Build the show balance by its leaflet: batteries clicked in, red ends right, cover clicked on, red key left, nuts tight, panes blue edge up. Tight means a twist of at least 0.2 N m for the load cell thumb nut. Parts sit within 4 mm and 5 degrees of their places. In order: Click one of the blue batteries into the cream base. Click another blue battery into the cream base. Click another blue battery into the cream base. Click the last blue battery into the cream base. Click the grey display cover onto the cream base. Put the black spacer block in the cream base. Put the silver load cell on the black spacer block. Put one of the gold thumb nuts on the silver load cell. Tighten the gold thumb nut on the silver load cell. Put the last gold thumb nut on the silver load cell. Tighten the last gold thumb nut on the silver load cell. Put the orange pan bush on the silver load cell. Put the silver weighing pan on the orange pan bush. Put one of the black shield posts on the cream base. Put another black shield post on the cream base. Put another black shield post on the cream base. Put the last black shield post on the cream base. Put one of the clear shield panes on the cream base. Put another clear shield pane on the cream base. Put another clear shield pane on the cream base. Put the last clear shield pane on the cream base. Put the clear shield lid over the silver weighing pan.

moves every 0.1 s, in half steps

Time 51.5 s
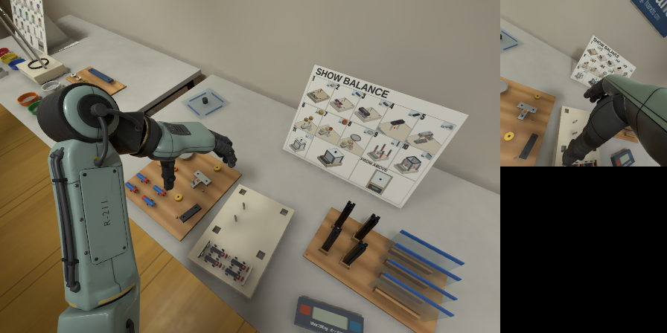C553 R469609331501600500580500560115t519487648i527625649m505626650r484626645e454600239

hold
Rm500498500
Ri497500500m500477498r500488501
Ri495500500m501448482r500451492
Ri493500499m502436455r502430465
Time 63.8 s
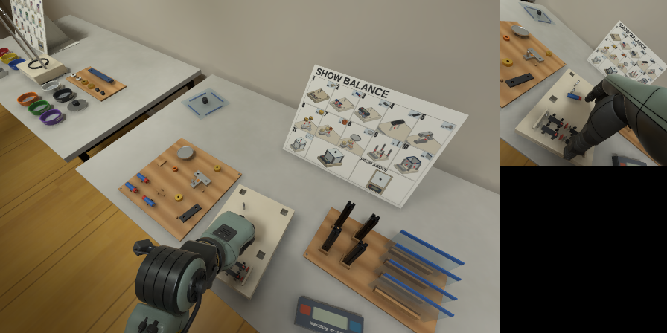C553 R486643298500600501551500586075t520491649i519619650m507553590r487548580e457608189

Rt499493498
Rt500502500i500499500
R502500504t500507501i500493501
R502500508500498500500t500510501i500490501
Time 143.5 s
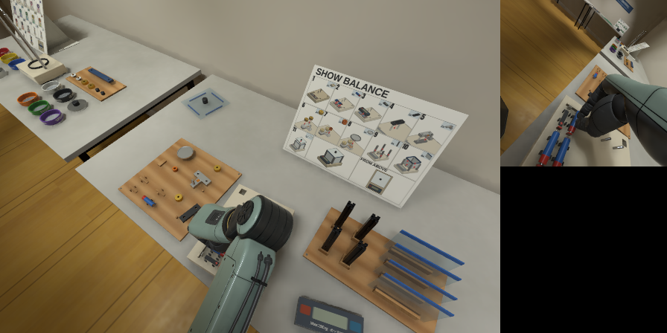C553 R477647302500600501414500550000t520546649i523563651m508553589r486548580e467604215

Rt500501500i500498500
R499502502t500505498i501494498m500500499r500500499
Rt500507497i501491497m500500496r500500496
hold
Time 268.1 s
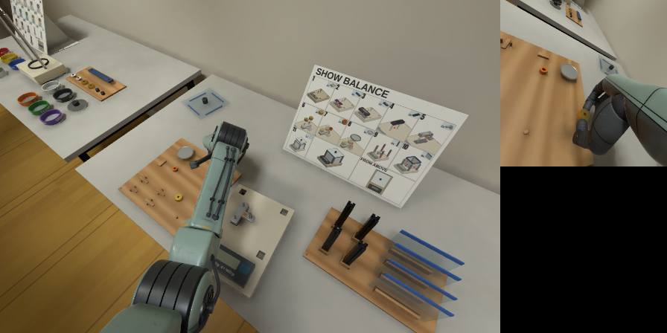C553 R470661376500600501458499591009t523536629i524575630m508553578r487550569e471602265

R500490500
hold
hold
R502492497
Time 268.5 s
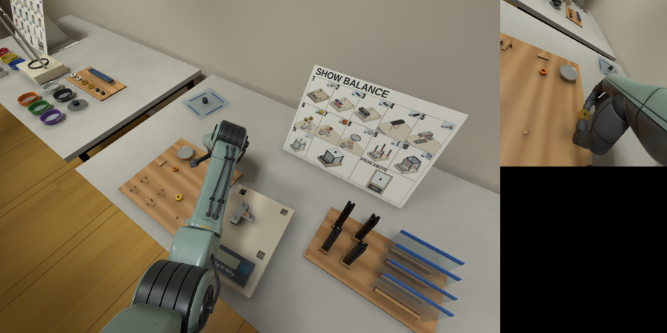C553 R470661376500600501458499591009t523536629i524575630m508553578r487550569e471602265

R504482491
R507472485
R510464480
R514458474
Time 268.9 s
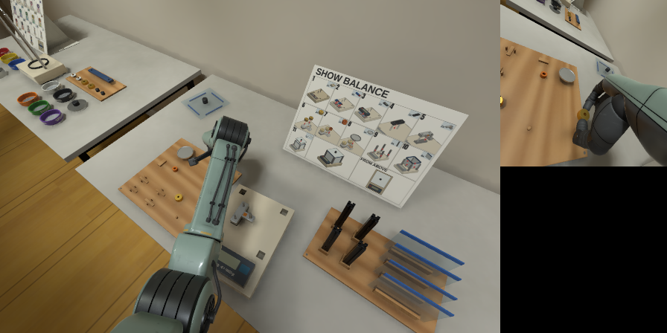C553 R472654372500600501458499591009t522536629i524575630m508553578r487550569e472605263

R516456468
R517464459497496501500
R519480448497490501500
R522492443497488501500
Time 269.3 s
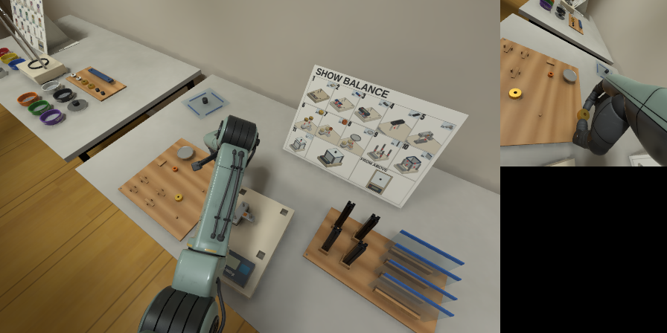C553 R476647362501600501454499589009t522536629i524575630m508553578r487550569e473609257

R523498439497488501500
R522500436499488502500
R520502435499488502500
R521502437497488501500
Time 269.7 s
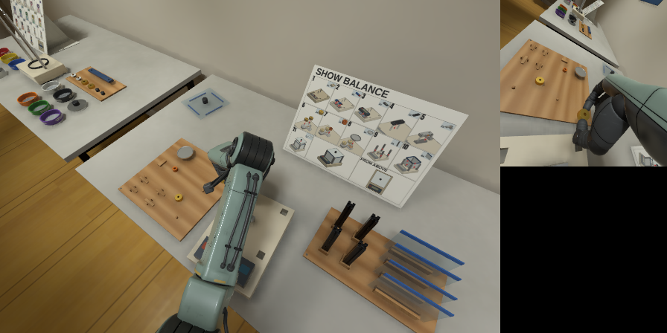C553 R481647348500600501446499584009t522536629i524575630m508553578r487550569e475615248

R520502439497486501500
R521502437497486501500
R520502435497488501500
R520502435497488501500
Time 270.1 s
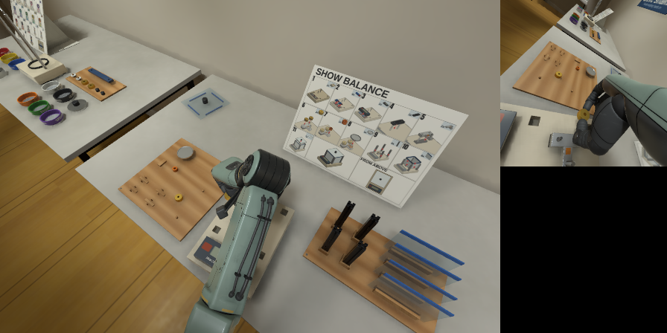C553 R485647336500600501439499579009t522536629i524575630m508553578r487550569e476619239

R520502439498488499500
R517506451498490499500
R513512465497492501500
R507518481
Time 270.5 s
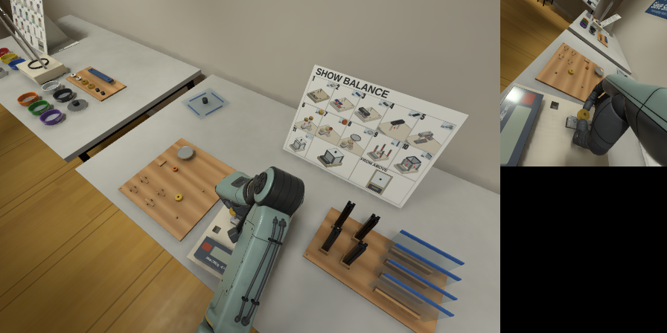C553 R489649324500600500433500574009t522536629i524575630m508553578r487550569e476621233

R502518494
R500510500
hold
R500500500
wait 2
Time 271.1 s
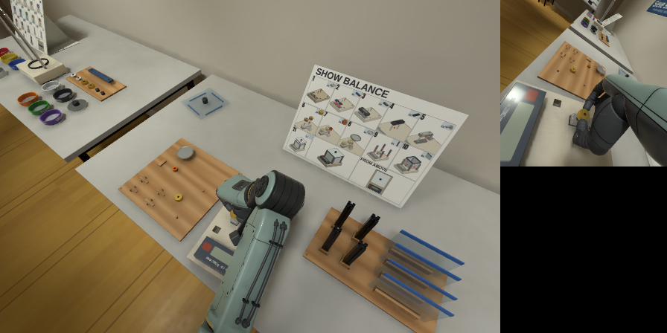C553 R489651324500600500433500574009t522536629i524575630m508553578r487550569e476622232

hold
hold
R502500501
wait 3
R501500498
R501502498
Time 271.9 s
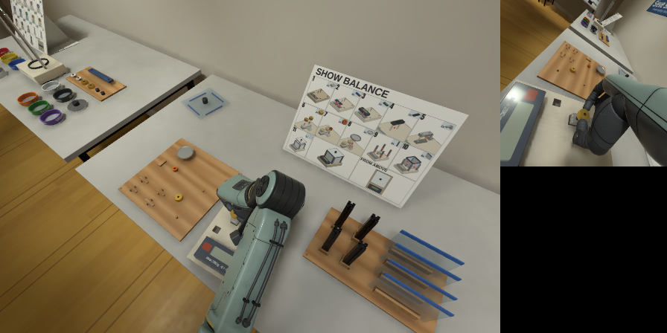C553 R489651324500600500433500574009t522536629i524575630m508553578r487550569e476621232

R500502500
R500502500
R500502500
R500502500
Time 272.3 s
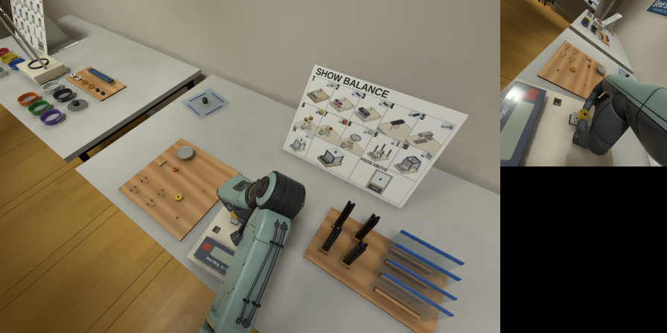C553 R489652324500600500433500574009t522536629i524575630m508553578r487550569e476622232

R500502500
hold
R500502500
hold
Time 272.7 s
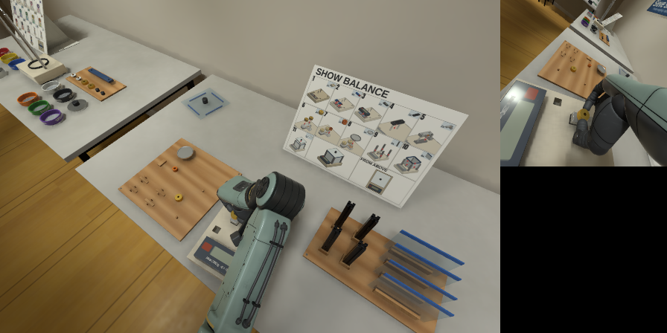C553 R489652324500600500433500574009t522536629i524575630m508553578r487550569e476622232

R500502500
hold
R500502500
hold
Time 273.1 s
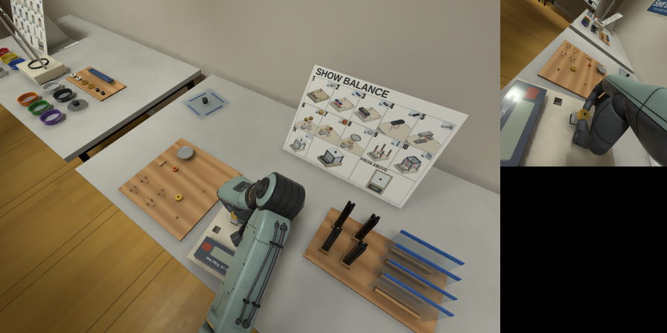C553 R489653324500600500433500574009t522536629i524575630m508553578r487550569e476622232

R500502500
R500504500
R500504500
R500504500
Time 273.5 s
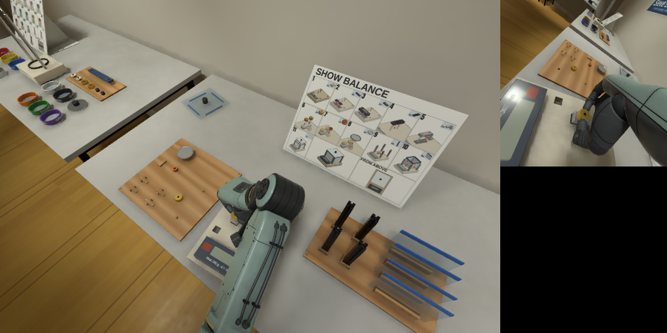C553 R489654324500600500433500574009t522536629i524575630m508553578r487550569e476622232

R500504500
R500504500
R500504500
R500504500
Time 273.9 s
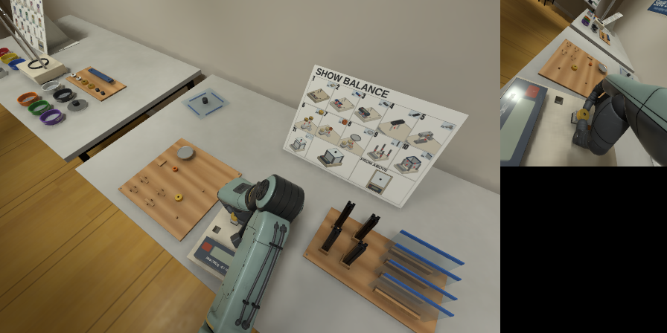C553 R489655324500600500433500574009t523535629i524575630m508553578r487550569e476622232

R500504500t500501499i500497499r500500501
R500506500t500500499i500498500m500500501r500500502
R500500500m500500502
R500498500t500501500r500500502
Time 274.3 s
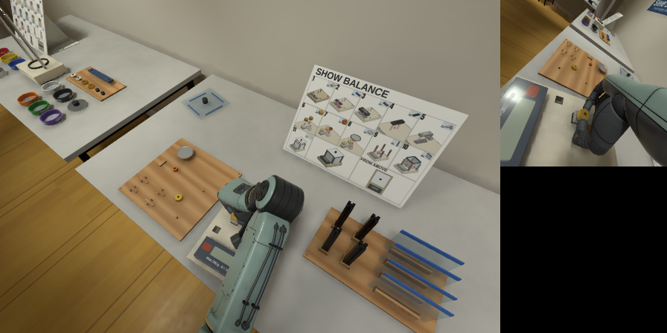C553 R489655324500600500433500574010t523535628i524575630m508553579r487550570e476622232

hold
Ri500498499m500500501
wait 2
Rt500503499m500500501r500500501
Rt500499500i500504500m500500502r500500502
Rt499497500i501505500m500500503r500500503
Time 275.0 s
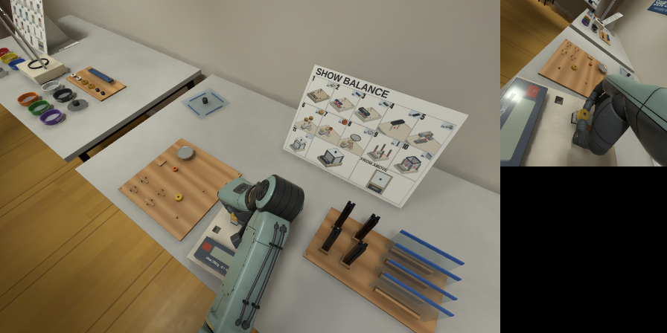C553 R489655324500600500433500574010t523535629i524576630m508553582r487550572e476622232

Rt495498500i505503500m500500504r500499503
Rt489500500i510499500r500499503
Rt487503500i513495500m500500503
Rt489504500i510494500r500500502
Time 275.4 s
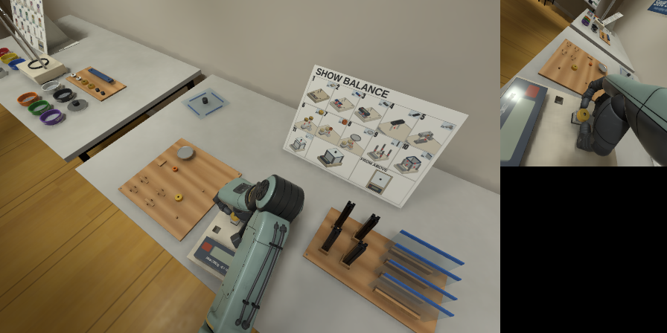C553 R489655324500600500433500574012t512534629i534577631m508553586r487549576e476622232

Rt495505500i504494500
Rt501507499i498494499m500501501r500500502
Rt505508499i496493499
Rt505505499i496495498m500500501
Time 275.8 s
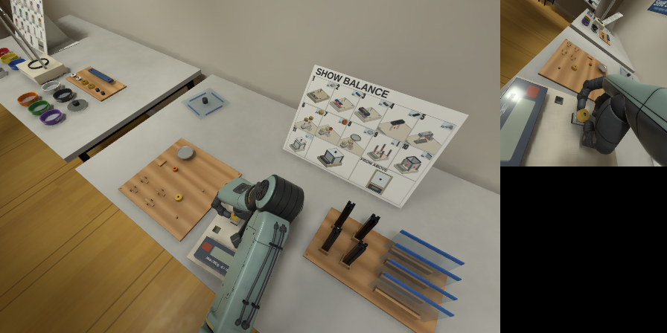C553 R489655324500600500433500574002t509541628i537571631m508553587r487549578e476622232

Rt504502500m500500501
Rt505501499i496497498
Rt506501499i495498498m500500501r500500501
R501500498t507500499i494498498
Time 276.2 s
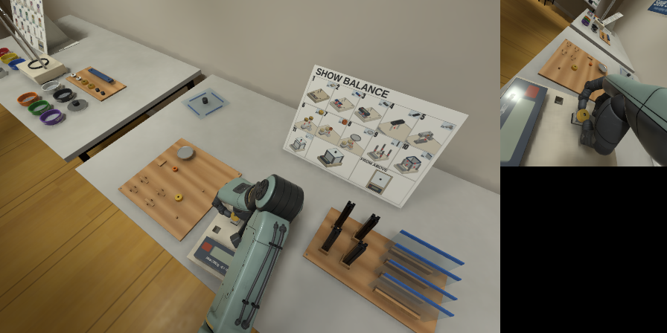C553 R489655324500600500433500574003t512540629i534572631m508553588r487549579e476622232

Rt508501499i494498498
Rt508502499i494497498
Rt508502498i495497498
Ri496496498
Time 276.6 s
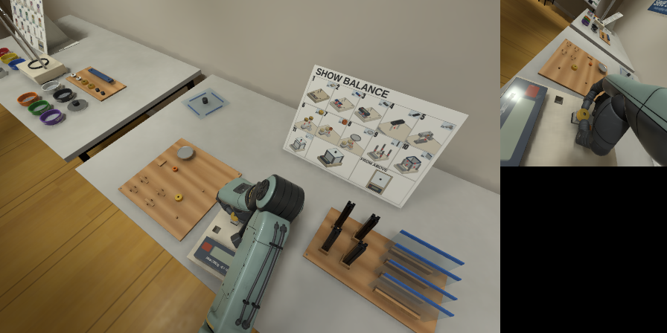C553 R489655324500600500433500574007t518537629i527574631m508553589r487549579e476622232

Rt503498500i497501500
Rt502497500i499504500
Rt501496500i500505500
Rt498498500i503503500
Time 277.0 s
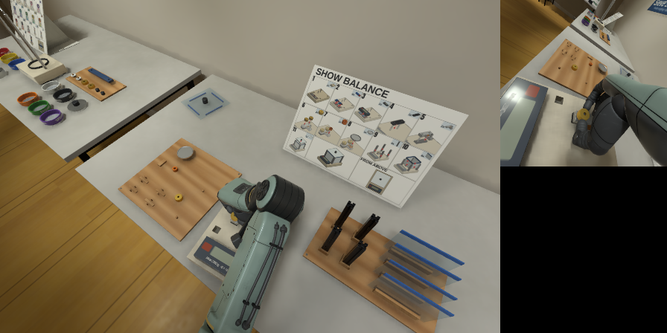C553 R489655324500600500433500574013t523534629i524578631m508553589r487549579e476622232

Rt492500500i508500500
Rt487502500i512496500
Rt487504500i512494500
Rt492505500i506494500
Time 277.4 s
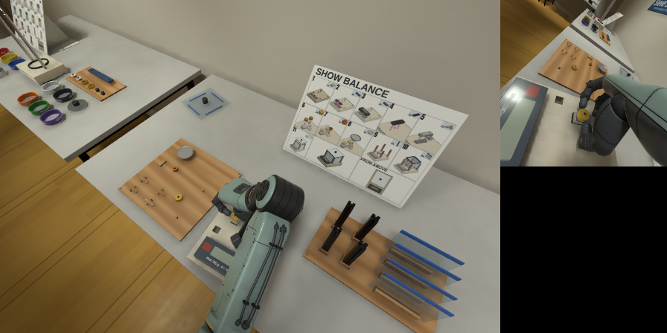C553 R489655324500600500433500574012t512534629i534577631m508553589r487549579e476622232

Rt499506500i500494499
Rt504507499i496493498
Rt505507499i496494498
Rt504503499
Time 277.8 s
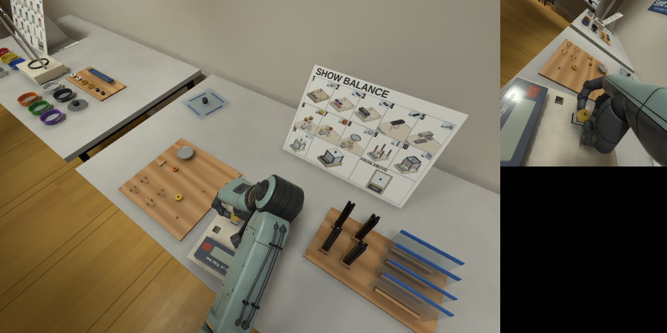C553 R489655324500600500433500574001t510542629i536570631m508553589r487549579e476622232

Rt504502499i496497498
Rt505501499i495498498
Rt507500499i495498498
Rt508501499i495498498
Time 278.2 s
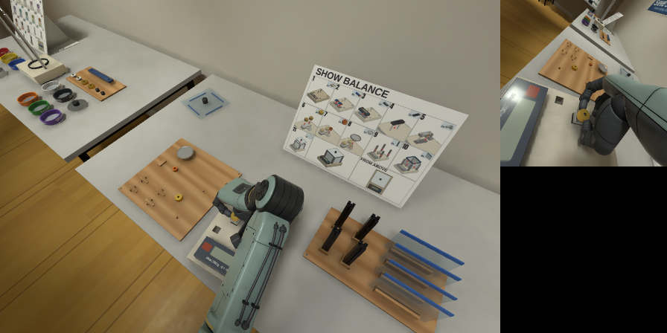C553 R489655324500600500433500574004t513539629i533572631m508553589r487549579e476622232

Rt508501498i494498498
Rt508502498i494497498
Rt507503498i495496498
hold
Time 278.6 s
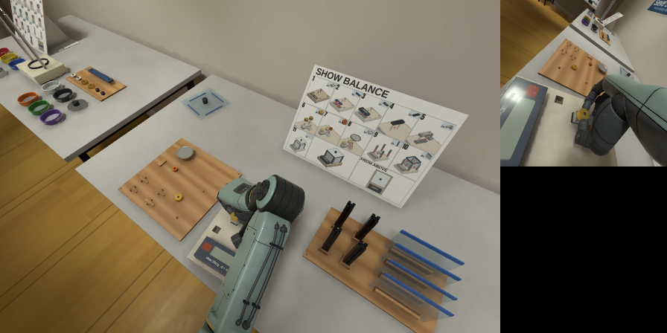C553 R489655324500600500433500574008t521537629i525575631m508553589r487549579e476622232

Rt503498500i499502500
Rt502496500i500505500
Rt499497500i501505500
Rt494499500i506502500
